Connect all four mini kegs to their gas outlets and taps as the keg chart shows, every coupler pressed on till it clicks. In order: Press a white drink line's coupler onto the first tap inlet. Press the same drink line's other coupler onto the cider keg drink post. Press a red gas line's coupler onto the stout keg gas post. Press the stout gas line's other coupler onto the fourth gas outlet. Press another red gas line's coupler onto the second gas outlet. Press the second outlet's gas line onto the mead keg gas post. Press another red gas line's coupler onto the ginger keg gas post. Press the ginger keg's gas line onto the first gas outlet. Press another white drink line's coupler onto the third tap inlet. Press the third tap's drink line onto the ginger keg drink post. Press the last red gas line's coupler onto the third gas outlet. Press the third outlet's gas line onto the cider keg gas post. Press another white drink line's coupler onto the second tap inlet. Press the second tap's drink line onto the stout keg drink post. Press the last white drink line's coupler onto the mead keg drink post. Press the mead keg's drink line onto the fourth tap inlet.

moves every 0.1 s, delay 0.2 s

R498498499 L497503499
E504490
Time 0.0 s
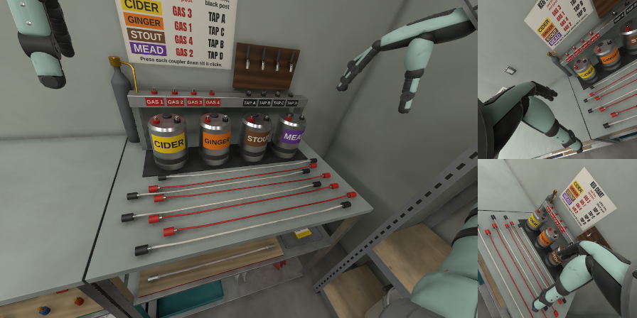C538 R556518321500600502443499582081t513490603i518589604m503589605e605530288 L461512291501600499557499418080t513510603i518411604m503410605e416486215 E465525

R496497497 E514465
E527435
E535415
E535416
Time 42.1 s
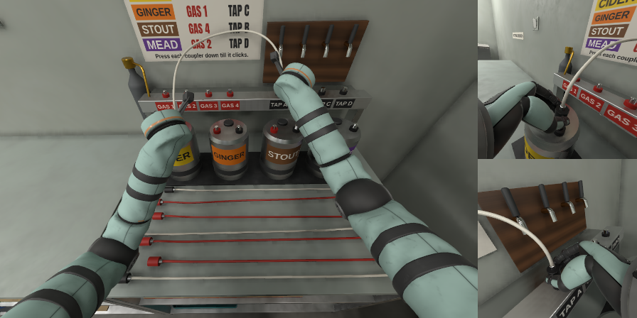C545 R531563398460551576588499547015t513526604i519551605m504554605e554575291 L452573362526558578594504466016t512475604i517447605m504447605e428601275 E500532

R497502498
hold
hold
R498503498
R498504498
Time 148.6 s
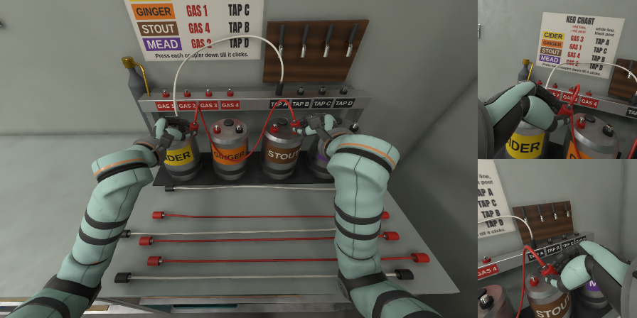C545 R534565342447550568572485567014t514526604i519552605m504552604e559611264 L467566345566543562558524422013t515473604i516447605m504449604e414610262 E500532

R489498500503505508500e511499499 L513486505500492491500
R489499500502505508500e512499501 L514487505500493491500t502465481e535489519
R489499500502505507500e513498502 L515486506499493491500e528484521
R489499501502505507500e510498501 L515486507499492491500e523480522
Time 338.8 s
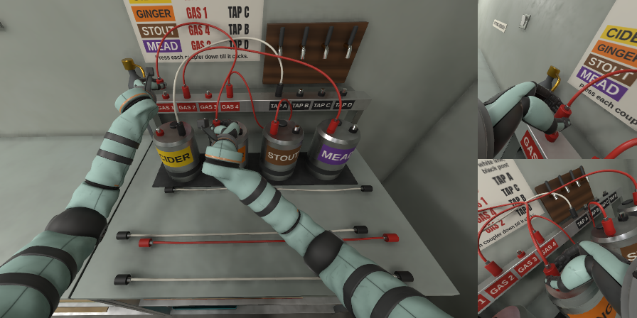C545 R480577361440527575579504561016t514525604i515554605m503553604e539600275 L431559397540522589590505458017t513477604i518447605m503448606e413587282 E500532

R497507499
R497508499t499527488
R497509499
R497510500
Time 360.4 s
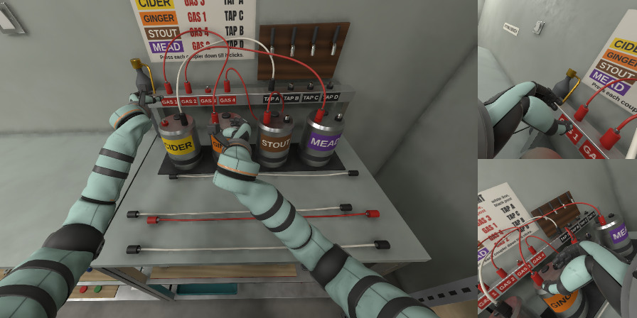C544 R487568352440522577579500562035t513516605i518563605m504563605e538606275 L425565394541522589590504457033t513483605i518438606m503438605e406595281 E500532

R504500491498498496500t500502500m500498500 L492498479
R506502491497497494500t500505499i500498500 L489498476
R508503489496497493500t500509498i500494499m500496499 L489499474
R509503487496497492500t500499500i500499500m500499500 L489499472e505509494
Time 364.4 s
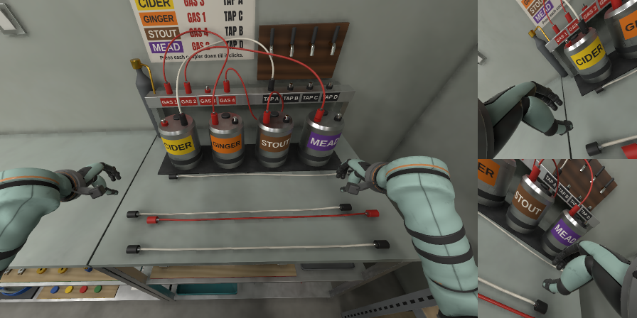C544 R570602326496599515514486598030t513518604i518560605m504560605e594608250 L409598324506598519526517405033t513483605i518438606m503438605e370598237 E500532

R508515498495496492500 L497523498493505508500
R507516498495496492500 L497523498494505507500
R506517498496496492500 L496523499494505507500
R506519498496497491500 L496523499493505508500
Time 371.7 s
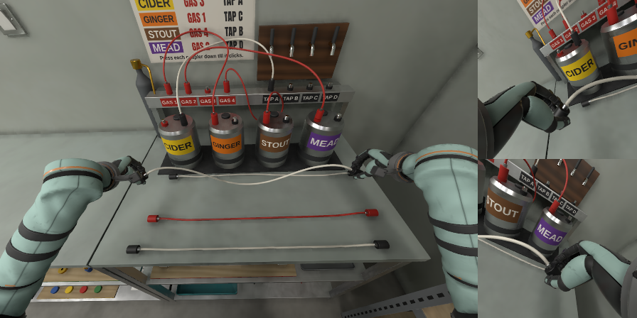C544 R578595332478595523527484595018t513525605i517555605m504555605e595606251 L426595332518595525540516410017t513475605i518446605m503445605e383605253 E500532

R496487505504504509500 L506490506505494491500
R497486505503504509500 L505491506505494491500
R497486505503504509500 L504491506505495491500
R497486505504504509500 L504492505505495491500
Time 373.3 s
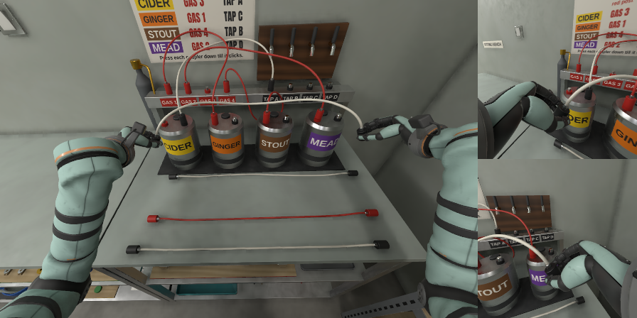C544 R577569343442562553559487580018t513525605i518555605m503556605e588605261 L441571343544563563576510436017t513475605i518446605m503445605e403609267 E500532

R495487506504504509500 L504493505505494491500
R496486505504505508500 L503493505505494491500
R496486505504505508500 L504493505505494491500
R496487504503504509500 L504494505505494491500
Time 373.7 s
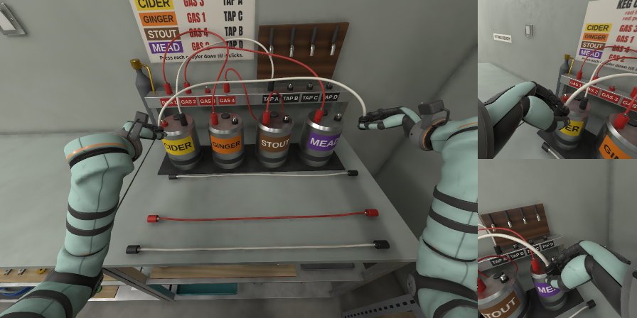C544 R576562346438550561566492575018t513525605i518555605m503556605e584605265 L444567346546552572583505444017t513475605i518446605m503445605e407608270 E500532

R497488503503504509500 L503495505505495492500
R497488503503504508500 L502495505504495493500
R496490503503503506500 L502496504504496493500
R496493502502502504500 L501498503503497495500e524492515
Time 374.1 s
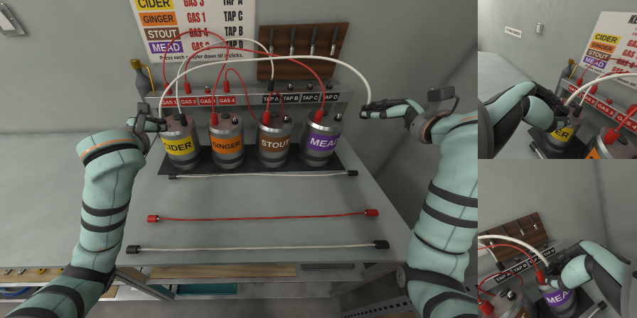C544 R575556348436537567572497570018t513525605i518555605m503556605e580605268 L447562348545541579587499451016t513475604i518447605m503445605e413608272 E500532

R496496501501501503500 L499500502501498497500
R496498500 L498501501500499498500
hold
Lt500486496m500504499
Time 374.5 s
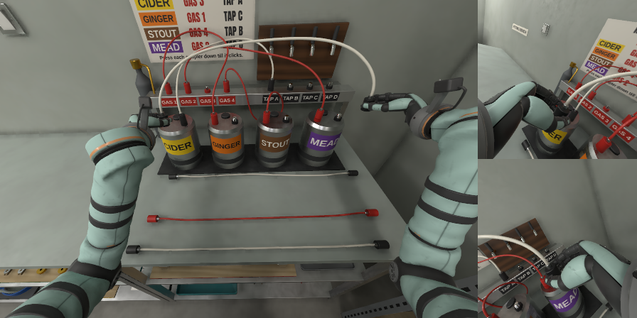C544 R575553349436531570574500568018t513525605i518555605m503556605e579605269 L448560349544535583589495455016t513475604i518447605m503445605e414608273 E500532

hold
hold
hold
L496503501
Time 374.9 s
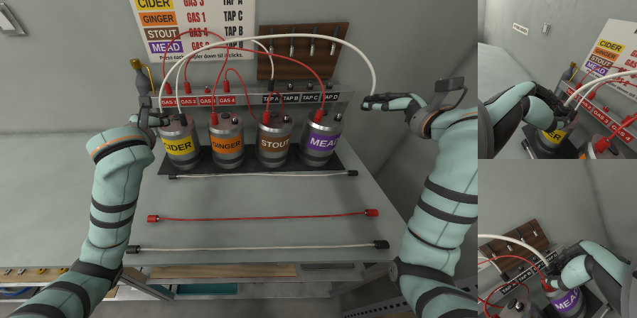C544 R575552349436531570574500568018t513525605i518555605m503556605e579605269 L448560349544535583589495455016t512475604i518447605m503445605e414608273 E500532

R497500500
L496503501
hold
hold
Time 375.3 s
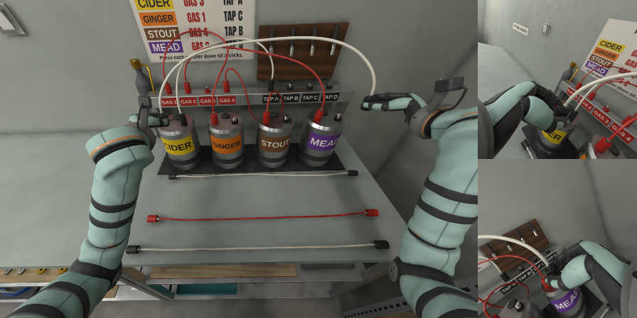C544 R575552349436531570574500568018t513525605i518555605m503556605e579604269 L448560350544535583589495455016t512475604i518447605m503445605e414608273 E500532

hold
R497501500 B503497500
B512489500
B524480500
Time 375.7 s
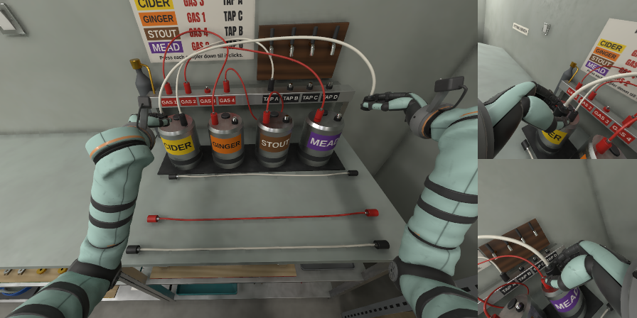C544 R575552349436531570574499568018t513525605i518555605m503556605e579605270 L448560350544535583589495455016t512475604i518447605m503445605e414608273 E500532

B531473501
B532472501
B526478501
B514488500
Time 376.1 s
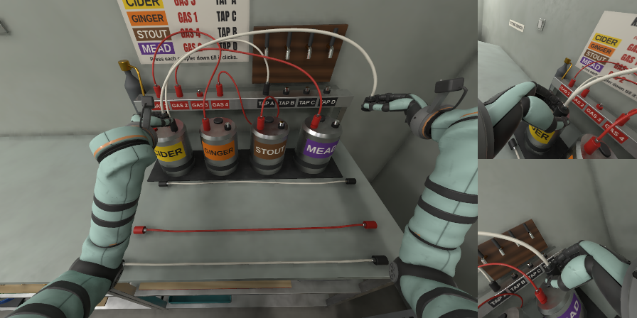C545 R578553347436533569574500568018t513525605i518555605m503556605e584603262 L450562348544537582589494455016t512475604i518447605m503445605e420606267 E500532

Lt502486496
R498491486
hold
hold
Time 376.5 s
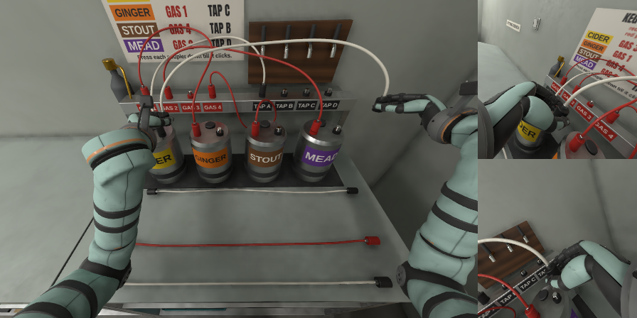C545 R579551343436531570574499568018t513525605i518555605m503556605e585604262 L451559344544535583589495455016t512475604i518447605m503445605e421607269 E500532

hold
R502502502
hold
hold
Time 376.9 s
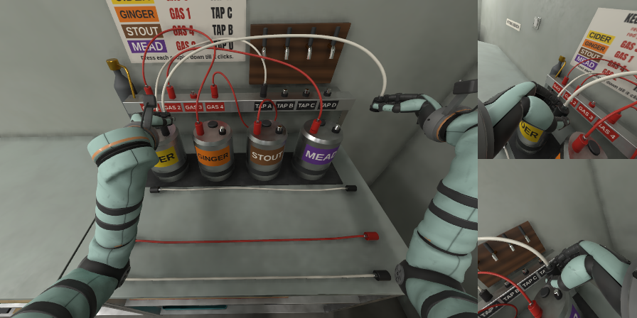C545 R580552345436532570574500568018t513525605i518555605m503556605e586603262 L452560345544536583589495455016t512475604i518447605m503445605e423606268 E500532

hold
R497499497 L497500498500500500500
hold
hold
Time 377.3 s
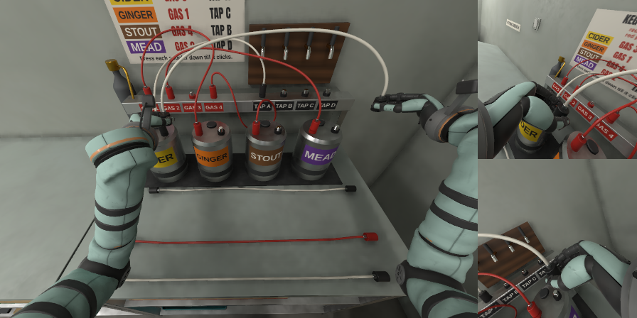C545 R580552344436531570574500568018t513525605i518555605m503556605e586604263 L452560345544535583589495455016t512475604i518447605m503445605e423607269 E500532

hold
hold
hold
L498501498
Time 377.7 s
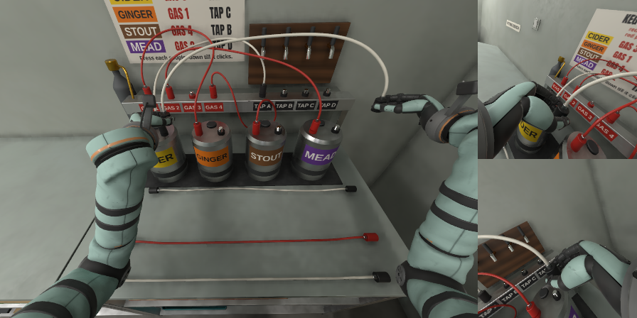C545 R580552344436531570574500568018t513525605i518555605m503556605e586604262 L452560345544535583589495455016t512475604i518447605m503445605e423607269 E500532

Rt502514495i499490497
hold
R498498501 L501500497
R499497505 L504500496501499499500
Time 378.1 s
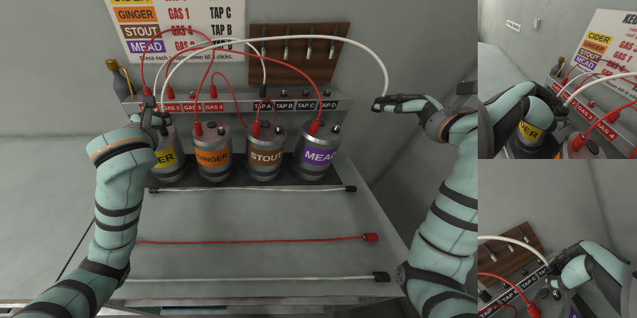C545 R580552344436531570574500568018t513525604i517555605m503556605e586604262 L452560345544536583589495455016t512475604i518447605m503445605e423607269 E500532

R499496512501499501500 L509499496t503486496
R499496518501498501500 L514499495501498500500
R498497522501498501500 L518500496501498500500
R496497525501498501500 L520501497502498499500e517492510
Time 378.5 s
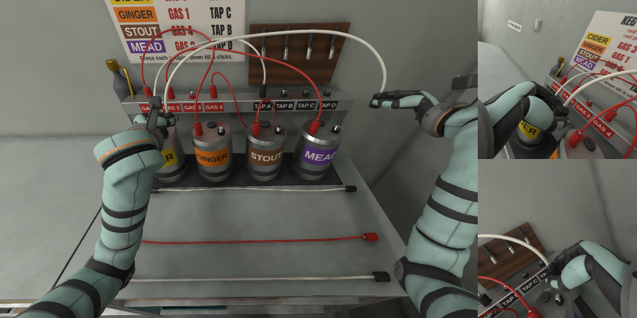C545 R580551350434530569572500569018t513525604i517555605m503556605e585601265 L456560344542534584590496457016t513475604i518447605m503445605e427607269 E500532

R494498525501498502500 L519501498502497499500
R493499523501498502500 L517500500502497500500
R492499523502497501500 L518501502501498500500
R491499523502498501500 L519502503501498499500
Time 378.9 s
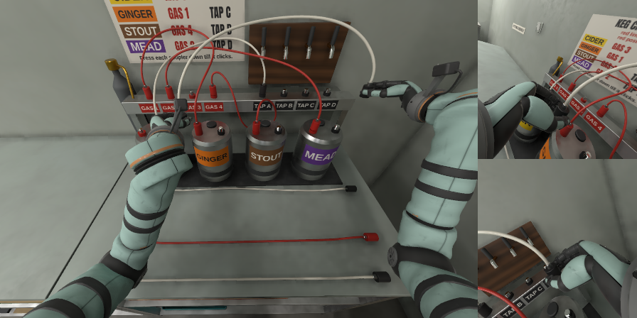C545 R579550362431528567570501571018t513525604i517555605m503555605e582597271 L465560344538532587592497461016t514475604i518447605m503445605e433606270 E500532

R490500522501498501500 L519505503502498499500e513489509
R488501521501498501500 L519509504502498499500
R485502519501499501500 L517512505501498499500
R482504519501499501500 L516513506501498500500
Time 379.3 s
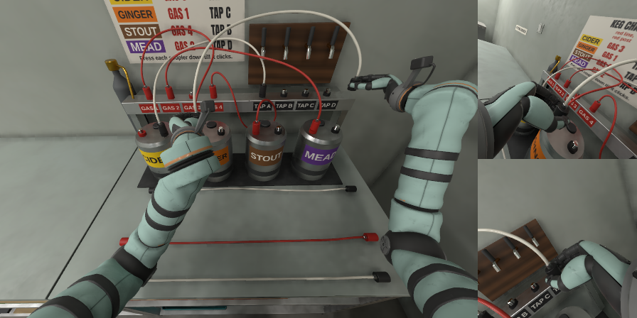C545 R575551373428525565567501574017t513525604i517555605m503555605e579594276 L474562346535530589593496464016t514475604i518447605m503445605e438605271 E500532

R480505519501498501500 L514512506501498500500
R479505517 L512511506501499500500t500487496e509489510
R479505516500499501500 L510510507
R479507517500498501500 L506509510500500499500
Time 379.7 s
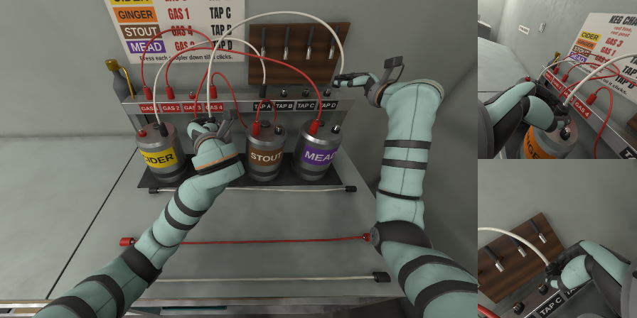C545 R568553382426523564565501576017t513525604i517555605m503555605e573591279 L481567350532528590595497467016t514475604i518447605m503445605e441605271 E500532

R480507517501498500500 L504508513
R481507517 L502508515
R482507515 L500508516
R482506511 L498507516e501482515
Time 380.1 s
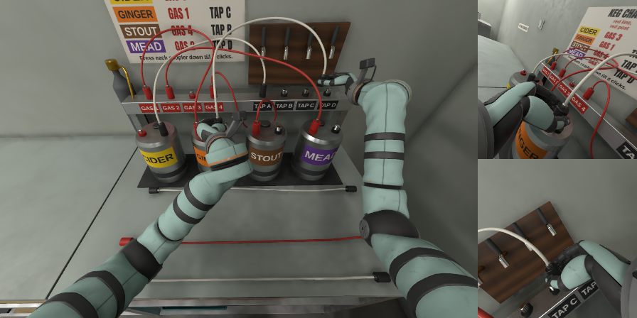C545 R560556391425522562564501577017t513526604i517555605m503555605e568588283 L483571356532528591595497468016t513475604i518447605m503445605e441603273 E500532

R485504507 L497506512
R490501503 L497504506
R494500499 L498502502
R496500497
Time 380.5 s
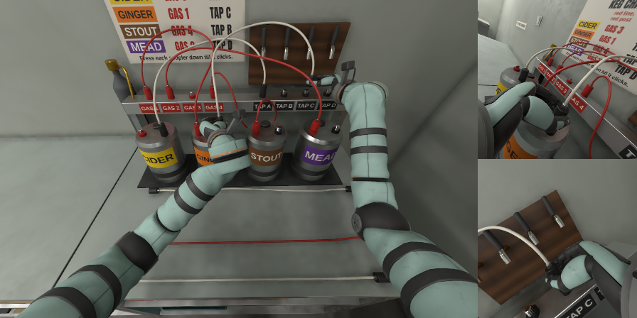C545 R555558396425522562564501577017t513526604i517555605m503555605e565586285 L483574363532528590595497468016t513475604i518447605m503445605e439600276 E500532

hold
hold
hold
hold
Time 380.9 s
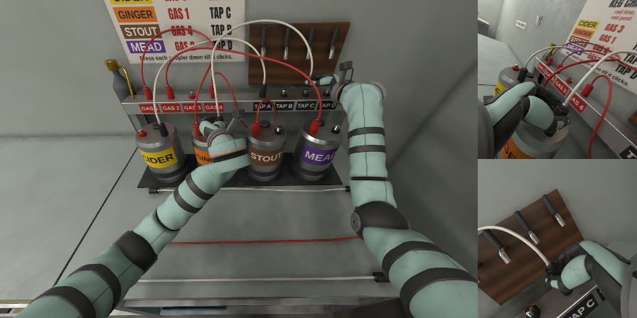C545 R555558396425522562564501577017t513526604i517555605m503555605e565586285 L483574363532528590595497468016t513475604i518447605m503445605e438600276 E500532

L500500498
R497499496 L501499497
R498499495 L501498496
hold
hold
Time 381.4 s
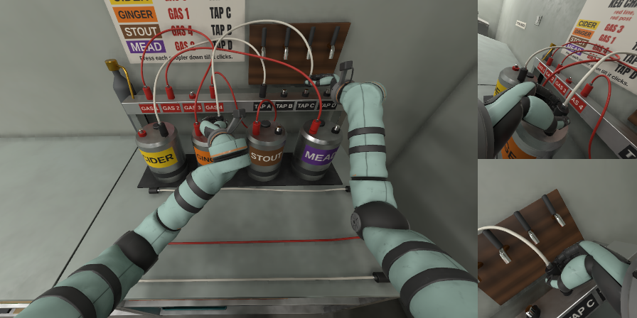C545 R555558396425522562564501577017t513526604i517555605m503555605e565586285 L483574363532528590595497468016t513475604i518447605m503445605e439600276 E500532

R496499497t500513496
hold
hold
L499501498500500501500
R496501496501499499500 L499502498
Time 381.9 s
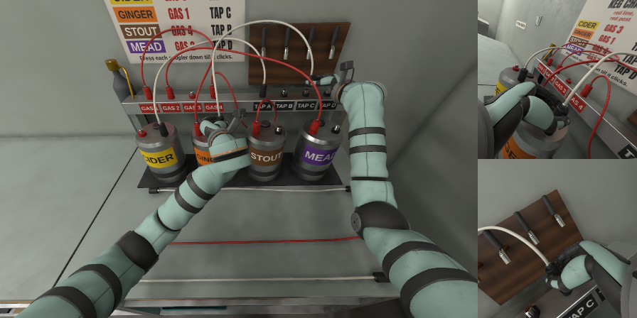C545 R555558396425522562564501577017t513526604i517555605m503555605e565586285 L483573363532528590595497468016t513475604i518447605m503445605e439600276 E500532

R496501497502499499500 L499502499500500502500t499487496m501505498
R496501497 L499503499500500502500
R496502496501500499500 L499503499500500502500
R496501496502500499500 L499503499500500502500
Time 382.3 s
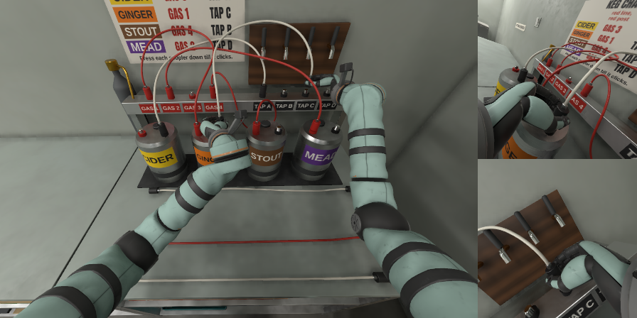C545 R555559396425522563564499577017t513526604i517555605m503555605e565587284 L483574363531529591595499468016t513475604i518447605m504445605e439600276 E500532

R496500496
L499501498499501501500
hold
L499500498500500500500
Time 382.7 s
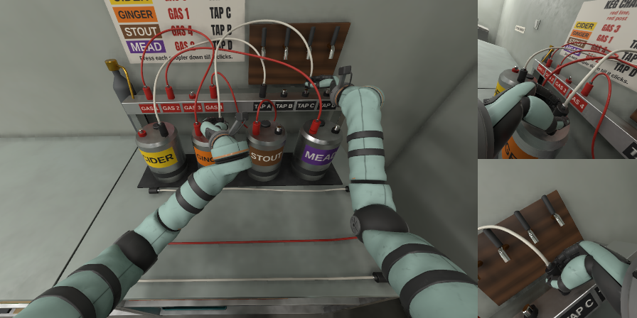C545 R555559396426521563564498576017t513526604i517555605m503555605e565588284 L483575363530530590595502468016t512475604i518447605m504445605e438600276 E500532

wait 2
L500501498
hold
L499502498t502487496i499508498
L499504499
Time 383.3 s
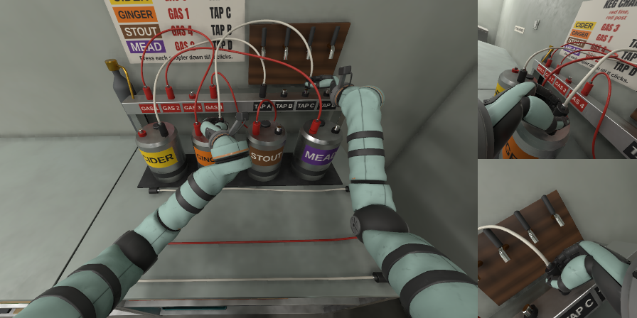C545 R555559396426521563564498576017t513526604i517555605m503555605e565588284 L483575363530531590595502468016t512475604i518447605m504445605e439600276 E500532

L499504499
L498504498
R496500497 L499505498
L500506498
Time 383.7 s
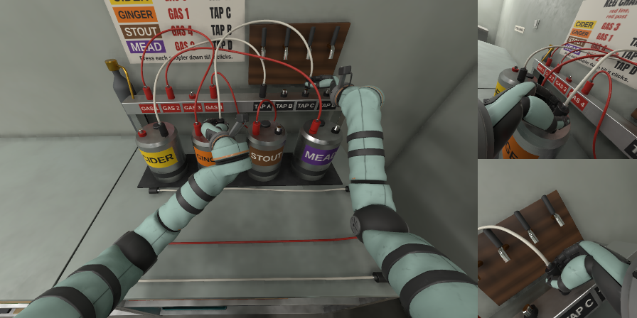C545 R555559396426521563564498576017t513526604i517555605m503555605e565588284 L483577363530531590595502468016t513475604i518447605m504445605e438601275 E500532

L500506498
L498499498
L499498498t498488496i500509497m499505498
R497499496
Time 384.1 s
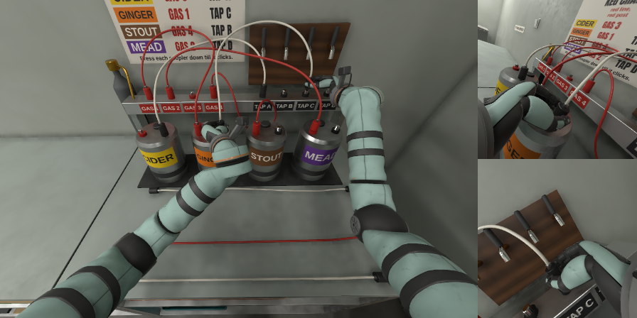C545 R555560397426521563564498576017t513526604i517555605m503555605e565588284 L483578363530530590595502468016t514474604i518446606m504445605e438601275 E500532

hold
hold
hold
Lt501484495i499510497m501506498
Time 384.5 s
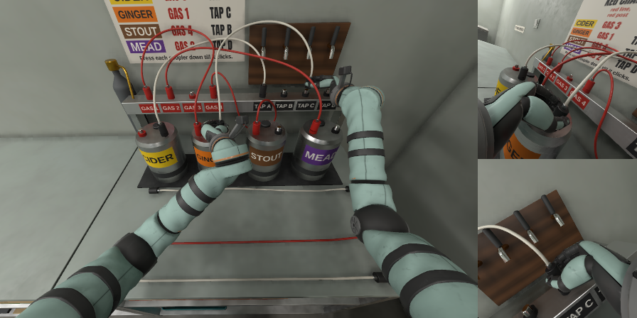C545 R555560396426521563564498576017t513526604i517555605m503555605e565588284 L483577363530531590595502468016t512475604i518447605m503445604e438601275 E500532

L500501498t503475490i499516494m501509497
L501501498t503471487i499518492m501510496
L501502498m500511496
L500503497i499519492
L500504497t503473488
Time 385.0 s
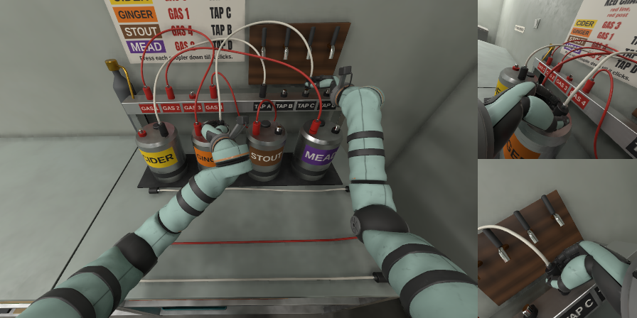C545 R555560396426521563564498576017t513526604i517555605m503555605e565588284 L484578363530530590595502468014t513473604i518447605m504445605e439601275 E500532

L500505497m501512495
L500506498
L499507498
L499507498
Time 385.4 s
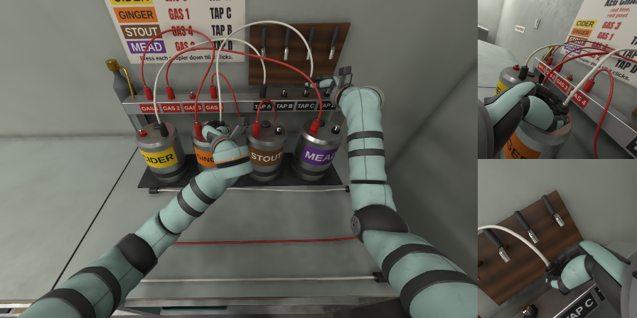C545 R555560396426521563564498576017t513526604i517555605m503555605e565588284 L484578363530530591595502468014t514473604i521448605m504445605e439602275 E500532

L500508499
L500508499
L500508499
L501508499
